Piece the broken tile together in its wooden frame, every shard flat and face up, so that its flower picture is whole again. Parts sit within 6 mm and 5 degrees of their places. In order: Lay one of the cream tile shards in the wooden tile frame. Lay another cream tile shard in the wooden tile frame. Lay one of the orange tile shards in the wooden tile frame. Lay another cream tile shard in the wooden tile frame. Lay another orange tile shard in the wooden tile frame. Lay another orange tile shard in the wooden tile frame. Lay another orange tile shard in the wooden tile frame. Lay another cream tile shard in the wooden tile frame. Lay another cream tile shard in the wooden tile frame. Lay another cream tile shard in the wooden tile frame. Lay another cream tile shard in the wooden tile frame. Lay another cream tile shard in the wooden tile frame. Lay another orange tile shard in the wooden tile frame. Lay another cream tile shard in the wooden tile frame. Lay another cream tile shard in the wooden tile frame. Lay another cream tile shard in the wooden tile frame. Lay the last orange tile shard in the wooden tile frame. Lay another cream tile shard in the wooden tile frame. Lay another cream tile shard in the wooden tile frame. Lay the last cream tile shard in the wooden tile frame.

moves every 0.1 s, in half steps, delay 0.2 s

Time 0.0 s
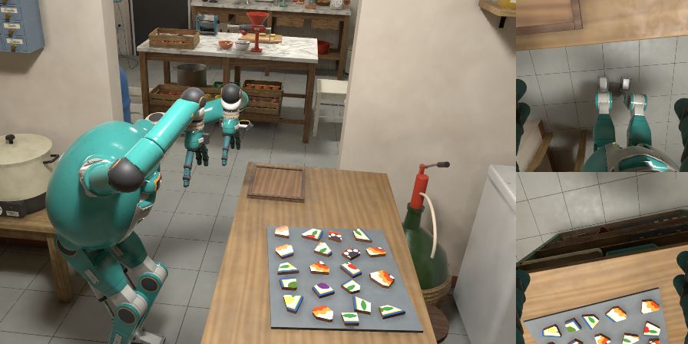C528 R456679589500600500523500597126t500425646i512574647m488574647e418656535 L479698665500600500478500403126t500575645i512426647m488426647e479673731

hold
R498494500 L500494500
R498480500500500498500e494480502 L498480500500500498500e494480500
R496462502e492462504 L496462500e490462502
R496448502500500498500e490452506 L496446500500500498500e486450500
R496444500e492452508 L498444502500500498500e488452498
R498448500500500498500e490454508 L498448500e486454498
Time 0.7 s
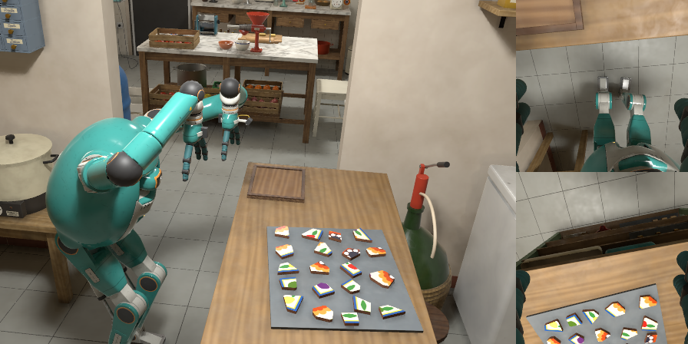C528 R455670589502600500523500597126t500425646i512574647m488574647e416648536 L478689665501600500477500403126t500575645i512426647m488426647e478666731

R498458500e490458506 L498456500e484458501
R498464500e490462506 L498464500500500500500e482462503
R498456500e486454510 L500458500e478454503
R498458500e482456511 L500458500e476454503
R500468500e484464511 L500466500e476462501
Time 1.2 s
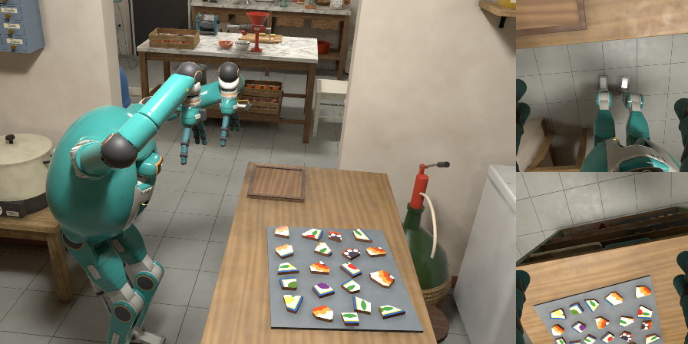C528 R454657589503600500523499597126t500425646i512574647m488574647e413636539 L478676665502600500477500403126t500575645i512426647m488426647e473653731

R504472500e484468515 L502472500e472466501
R508480500500500502500e481466517 L504482500500500502500e466468501
R510500498500500504500e486480512 L506500498500500504500e476484499
R508512498500500504500 L508512498e494504498
L506512498
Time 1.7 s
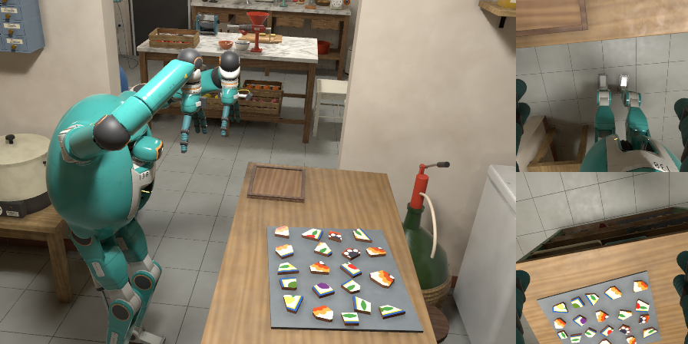C528 R455650589501600500522500597126t500425646i512574647m488574647e408627542 L478669665501600500477500403126t500575645i512426647m488426647e465644731

R502496498 L502498500
L498490502500500498500
L496494502
B499499501
B499498505
